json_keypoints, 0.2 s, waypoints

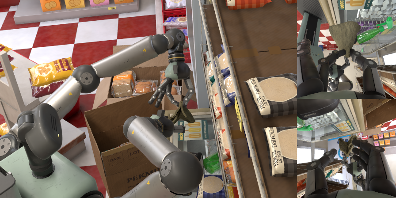R 503 -90 986, 73 30 -61, -38 93 0, 39, tips 0 -34 145, 23 23 147, 0 23 147, -23 23 147. L 611 -41 994, -48 -47 -74, 62 -78 10, 4, tips 0 14 146, 23 -90 139, 0 -8 144, -23 -104 128. Camera -379 -1018 2109, 52 60 -61, 69 -71 -11
{"right": {"points": [415.2, -126.1, 1059.8, 514.2, -117.7, 986.3, 492.1, -63.1, 986.4], "thumb": [0.0, -34.1, 145.0], "index": [23.0, 22.5, 146.5], "middle": [0.0, 22.5, 146.5], "ring": [-23.0, 22.5, 146.5]}, "left": {"points": [668.6, 15.2, 1082.5, 618.2, -50.7, 994.9, 603.4, -32.0, 992.6], "thumb": [0.0, 14.0, 146.5], "index": [23.0, -89.9, 138.7], "middle": [0.0, -7.7, 143.7], "ring": [-23.0, -103.8, 127.7]}}

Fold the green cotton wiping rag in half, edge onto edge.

{"right": {"points": [424.3, -109.7, 1054.1, 523.7, -94.1, 984.8, 506.4, -51.5, 984.8], "thumb": [0.0, -22.1, 145.0], "index": [23.0, 20.1, 146.5], "middle": [0.0, 20.1, 146.5], "ring": [-23.0, 20.2, 146.5]}, "left": {"points": [668.2, 14.6, 1085.7, 616.6, -49.7, 998.0, 604.3, -34.1, 996.1], "thumb": [0.0, 10.6, 145.4], "index": [23.0, -90.0, 138.7], "middle": [0.0, -1.6, 141.1], "ring": [-23.0, -103.6, 127.6]}}
